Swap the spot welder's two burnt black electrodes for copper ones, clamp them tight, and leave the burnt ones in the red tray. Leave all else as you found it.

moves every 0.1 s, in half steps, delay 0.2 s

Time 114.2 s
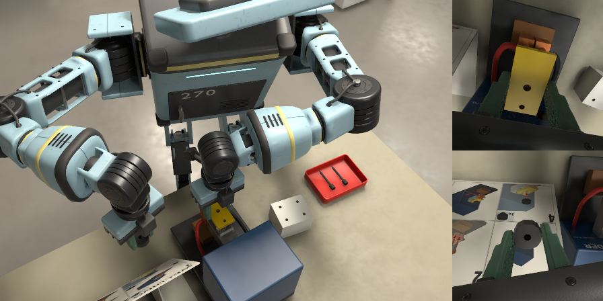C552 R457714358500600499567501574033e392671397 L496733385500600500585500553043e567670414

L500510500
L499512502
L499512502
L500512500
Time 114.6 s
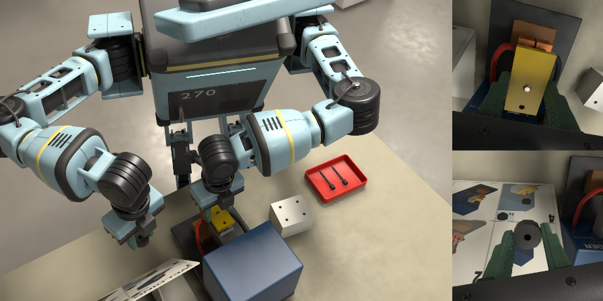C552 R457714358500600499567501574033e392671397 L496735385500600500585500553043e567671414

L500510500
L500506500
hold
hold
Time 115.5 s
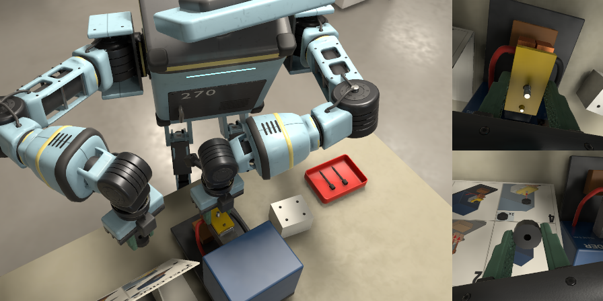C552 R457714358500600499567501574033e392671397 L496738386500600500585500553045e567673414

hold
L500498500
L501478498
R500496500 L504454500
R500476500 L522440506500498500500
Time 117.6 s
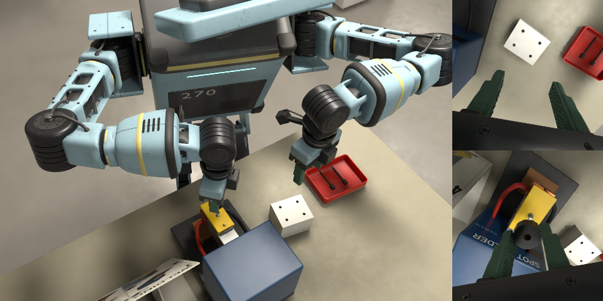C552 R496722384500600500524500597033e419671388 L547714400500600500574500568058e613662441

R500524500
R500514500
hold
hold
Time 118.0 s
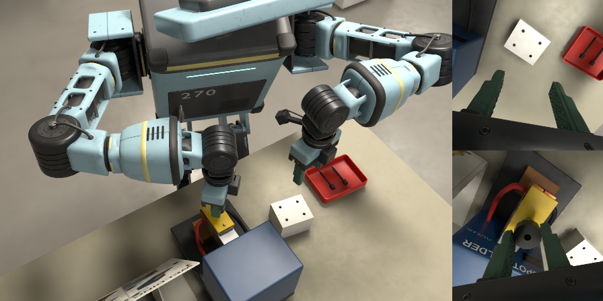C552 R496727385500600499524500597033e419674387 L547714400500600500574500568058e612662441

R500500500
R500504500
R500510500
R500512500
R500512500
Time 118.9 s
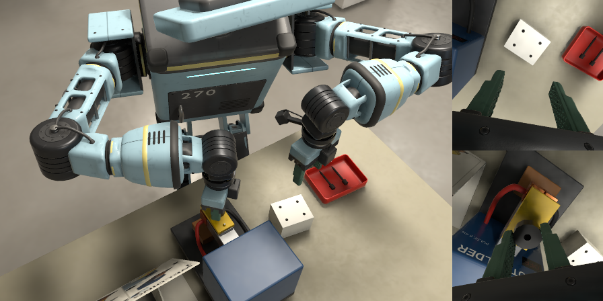C552 R496731385500600499524500597033e419676387 L547714400500600500574500568058e612662441

R500512500
hold
hold
R500506500500544500500
R500506500500590500500e502490501
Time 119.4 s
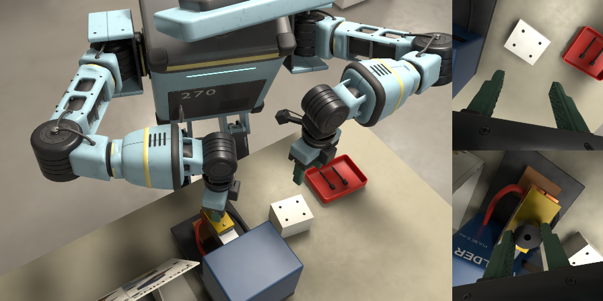C552 R496732385500600500524500597033e419677387 L547714400500600500574500568058e612662441

R500506500500608500500e499486502
R500506500500608500500e499490502
R500506500500610500500e499492502
R500504500500610500500e502492501
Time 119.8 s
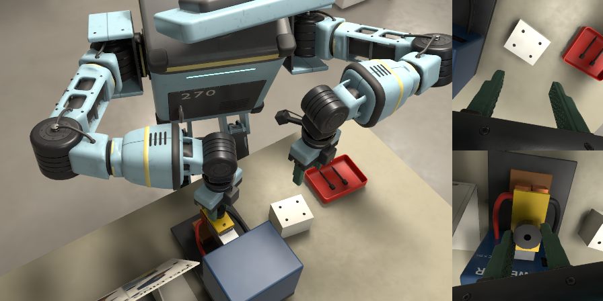C552 R496732385500600499569500572033e419675387 L547714400500600500574500568058e612663441

R500504500500608500500e502492501
R500506500500608500500e499490502
R500506500500608500500
R502506501500610500500
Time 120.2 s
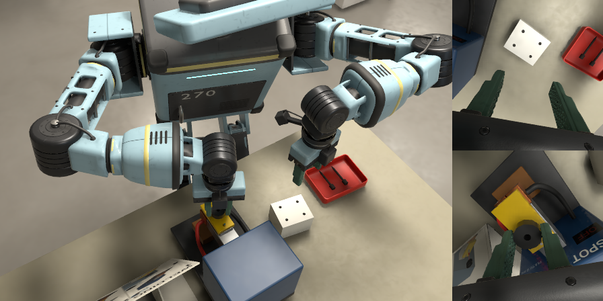C552 R496732385500600499600500498033e419673387 L547714400500600500574500568058e612663441

R502506501500610500500
R502506501500610500500e501486503
R502504501500608500500e503482504
R503504499500608500500e503486504
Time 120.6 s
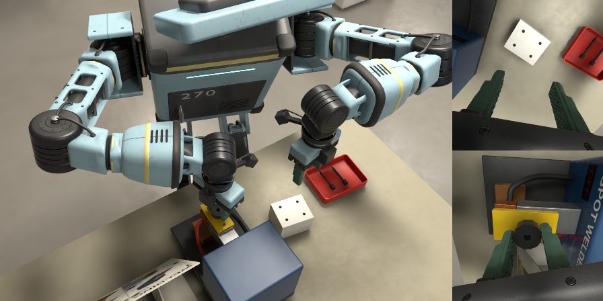C552 R496732385499600500559500420033e420669388 L547714400500600500574500568058e612663441

R503504499500608500500e504486502
R503506499500610500500e505484504
R503506499500610500500e503486504
R503506499500610500500e503486504
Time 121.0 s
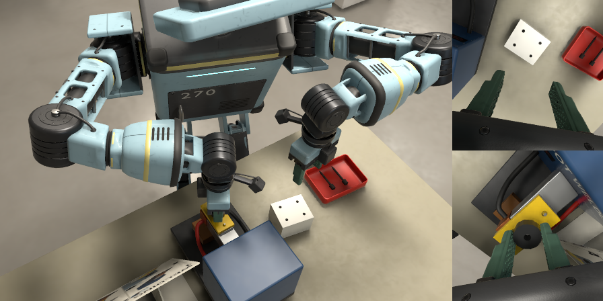C552 R496732385499600500492500400033e420667388 L547714400500600500574500568058e612662441

R503506499500608500500e505484504
R503506499500608500500
R503506499500608500500
R501506498500608500500
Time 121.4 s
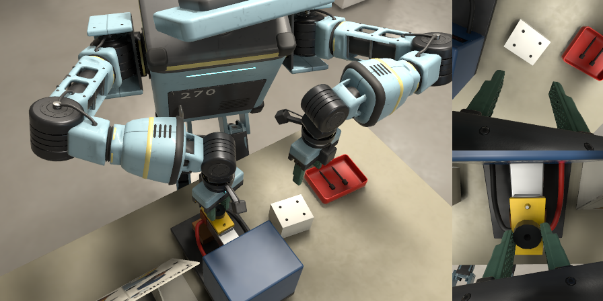C552 R496733385500600501416500446033e421662390 L547714400500600500574500568058e612663441

R501506498500608500500e506478507
R501506498500608500500
R501506498500610500500
R501506498500608500500
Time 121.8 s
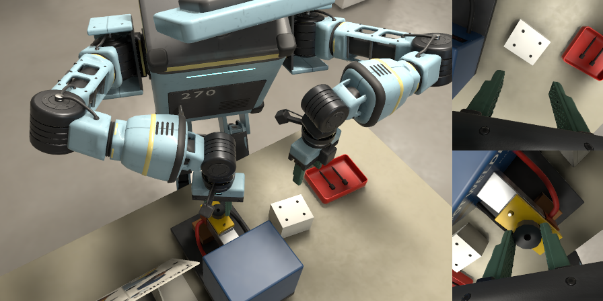C552 R496733385500600500401500514033e422659391 L547714400500600500574500568058e612662441

R501506498500608500500e511476510
R501506498500602500500
R501506498500564500500
R501506498500524500500 L501500498
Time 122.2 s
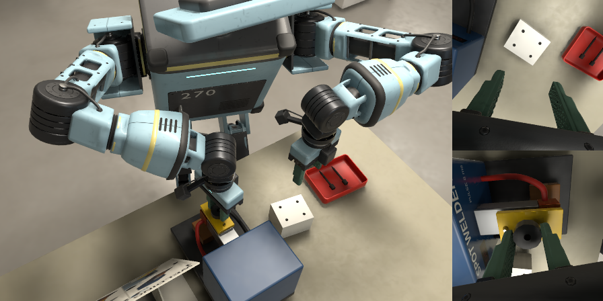C552 R496733385501600500451500587033e424653393 L547714400500600500574500568058e612662441

hold
hold
R501500498
hold
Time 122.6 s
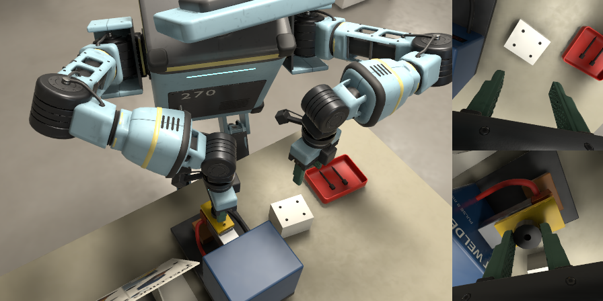C552 R496733385500600500468500595033e424652393 L547714400500600500574500568058e612662441

hold
hold
R500500500
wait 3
R500500500500500500514
R500500500500500500509
hold
R500502500500472500500
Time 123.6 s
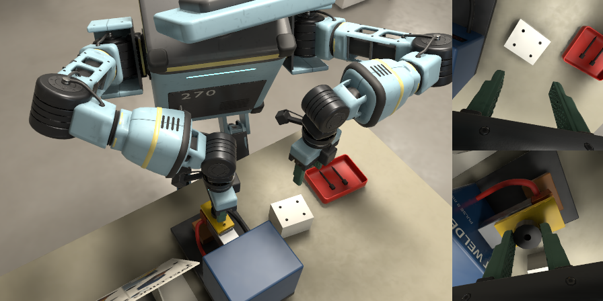C552 R496733385501600500468500595038e424652393 L547714400500600500574500568058e613662441

R500504500500428500500
R500504500500400500500
R498502499500394500500
R498500499500392500500e493520492
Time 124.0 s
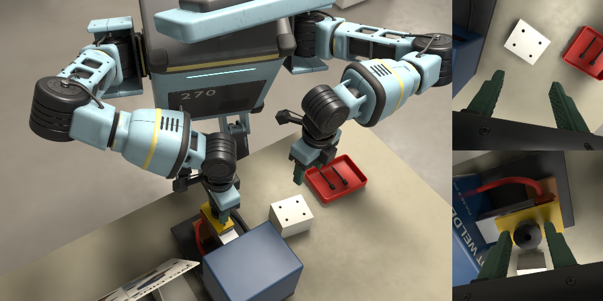C552 R496733385501600500445500583042e423654392 L547714400500600500574500568058e613662441

R500500500500392500500e496516494
R502500501500392500500e496518494
R500502500500394500500e494522493
R501498498500394500500e494518495
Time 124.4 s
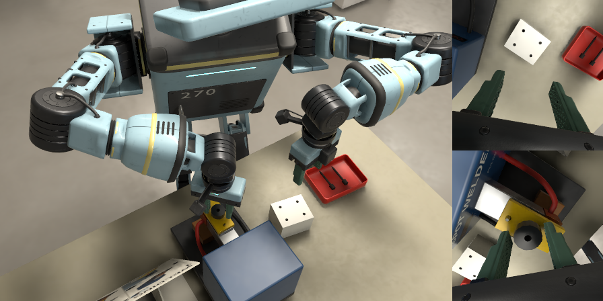C552 R496733385500600500401500517042e422659391 L547714400500600500574500568058e612662441

R500500500500392500500e494518495
R499502502500392500500e495516496
R500498500500394500500
R500502500500394500500
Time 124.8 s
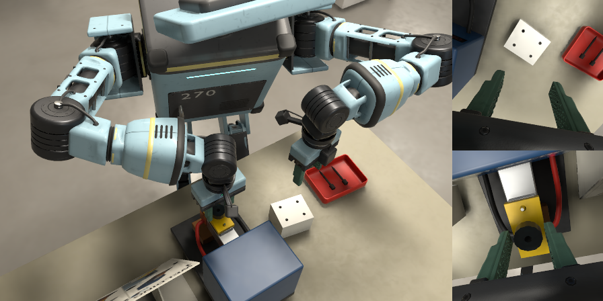C552 R497733385500600501427500431042e420664389 L547714400500600500574500568058e612662441

R500500500500394500500
R500502500500392500500e497514496
R500500500500392500500e499512497
R500500500500392500500e499512497
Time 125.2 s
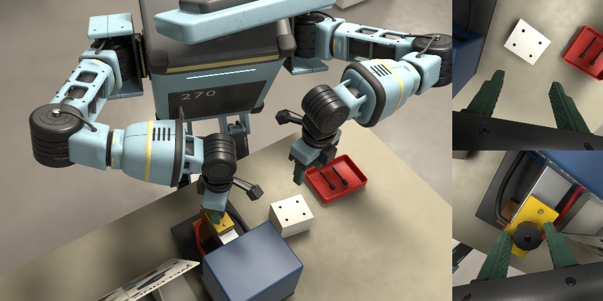C552 R496733385499600500499500400042e420668388 L547714400500600500574500568058e613663441

R500500500500392500500e499512497
R500500500500392500500e499514497
R500502500500392500500e499514497
R501500498500392500500e499512497
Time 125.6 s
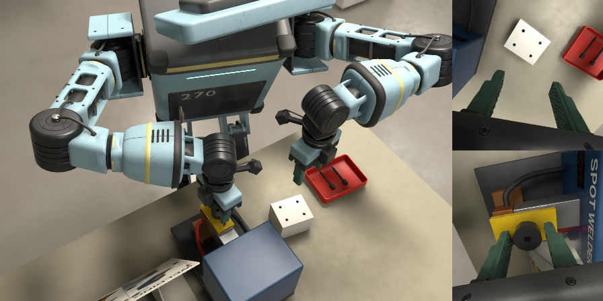C552 R496733385499600500573500432042e420671387 L547714400500600500574500568058e613663441

R498502499502392501500e499514497
R500498500500394500500e501510498
R500498500500394500500e503508499
R499502502499392502500e501512498
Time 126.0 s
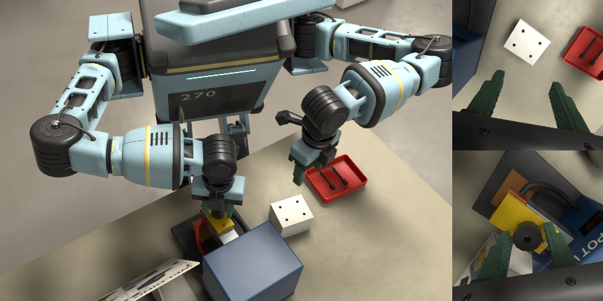C552 R496733385500600500600500497042e419673387 L547714400500600500574500568058e613663441

R503498499500392500500e501508498
R500504500500392500500e499512497
R500500500500394500500e498510499
R500498500500422500500e500506500
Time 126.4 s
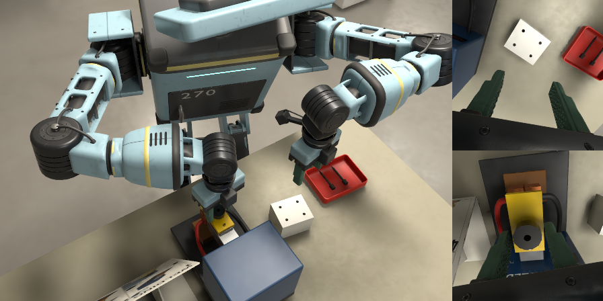C552 R496733385500600500563500577042e419676386 L547714400500600500574500568058e613663441

R500500500500466500500
R499504502500492500500
hold
R500500500500500500482
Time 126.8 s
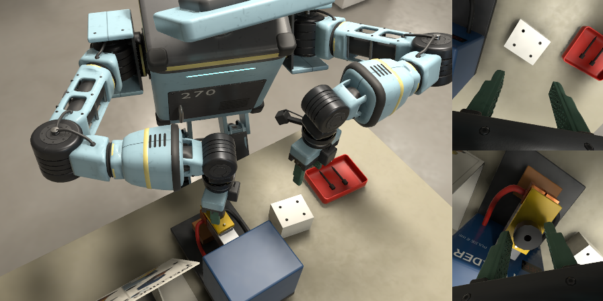C552 R496733385500600500523500597042e419677386 L547714400500600500574500568058e613662441

hold
hold
hold
hold
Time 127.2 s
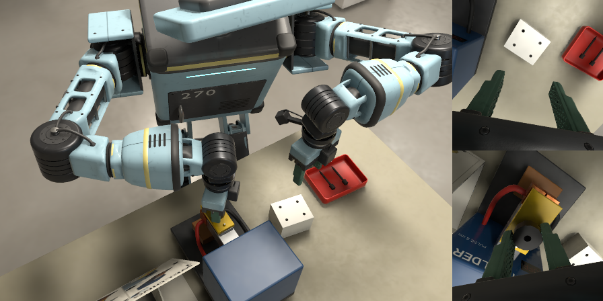C552 R496733385500600499522501598033e419677387 L547714400500600500574500568058e612662441

R500500500500530500500
R500500500500574500500
R500500500500600500500e502490501
R500500500500606500500e504486502
R500500500500608500500e499488502
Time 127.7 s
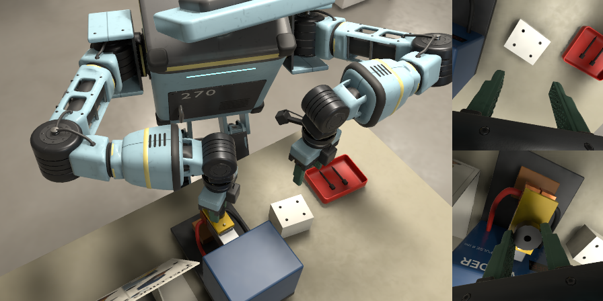C552 R496733385500600499547501588033e419677387 L547714400500600500574500568058e612662441

R500500500500608500500e499490502
R500500500500608500500e504490502
R500500500500608500500e499488502
R500500500500608500500e501486503
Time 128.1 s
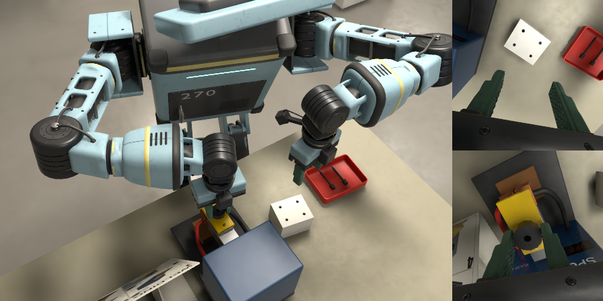C552 R496733385500600499596501527033e419674387 L547714400500600500574500568058e612662441

R500500500500606500500e501488503
R500500500500606500500e501486503
R502500501500606500500
R502500501500608500500
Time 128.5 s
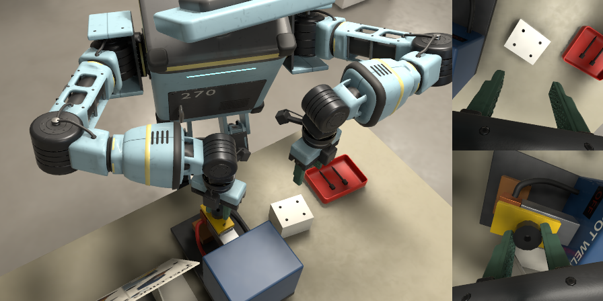C552 R496733385499600500580501439033e420670388 L547714400500600500574500568058e612662441

R502500501500608500500
R502500501500608500500e501484503
R502500501500608500500e502480505
R502500501500606500500e502480505
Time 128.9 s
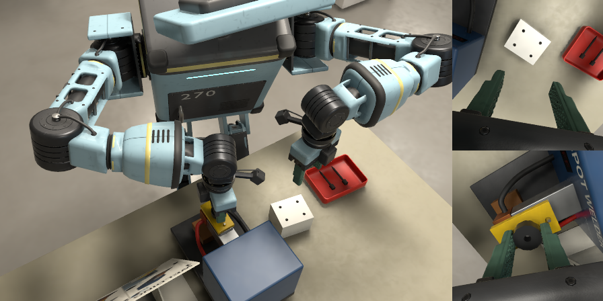C552 R496733385499600500520501402033e420669388 L547714400500600500574500568058e612663441

R501500498500608500500
R501500498500608500500
R501500498500608500500
R501500498500606500500
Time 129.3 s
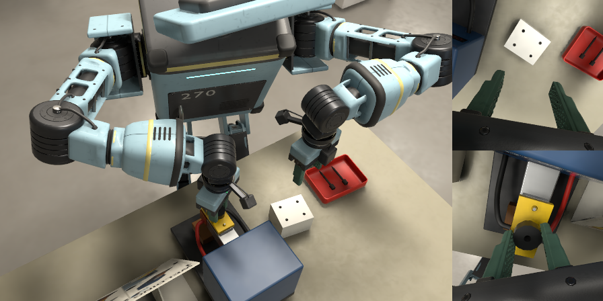C552 R496733385500600501442501418033e420665389 L547714400500600500574500568058e613662441

R501500498500608500500e506478507
R501500498500608500500
R501500498500606500500
R501500498500608500500
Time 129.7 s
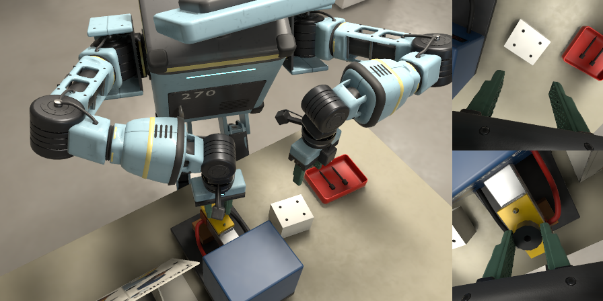C552 R496733385501600501400501497033e421660390 L547714400500600500574500568058e613663441

R501500498500608500500
R501500498500608500500e511472510
R501500498500608500500
R501500498500578500500
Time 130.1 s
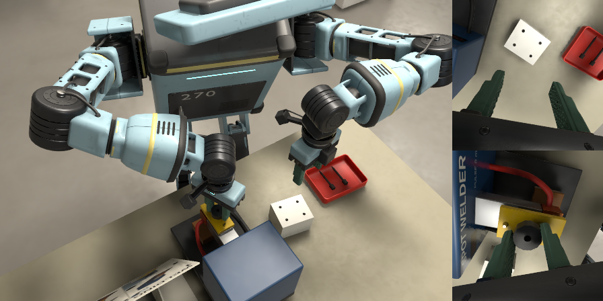C552 R496733385501600500422501563033e422658391 L547714400500600500574500568058e613663441

R501500498500534500500
hold
hold
R501500498500500500514
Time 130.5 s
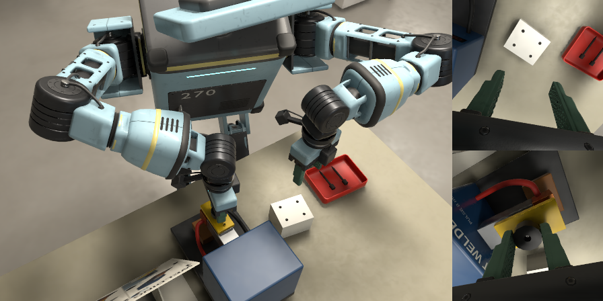C552 R496733385501600500468500595033e423653393 L547714400500600500574500568058e612662441

R501500498500500500509
hold
R499500502500470500500
R499500502500426500500
